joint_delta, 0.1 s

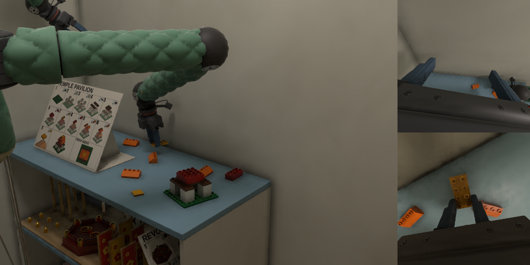R joints 91 27 -116 105 -108 65 -87, 739 -31 50, 17 -2 -98, -16 -99 0, 31. L joints 152 -14 146 130 114 52 66, 705 381 440, 75 -18 -64, -8 -98 18, 110. Torso joints 693. Base. Camera -311 -1281 643, 68 66 -32, 69 -72 -1

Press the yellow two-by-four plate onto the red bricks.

R514554490555488517589469 L500500500499500499501500 B500500500
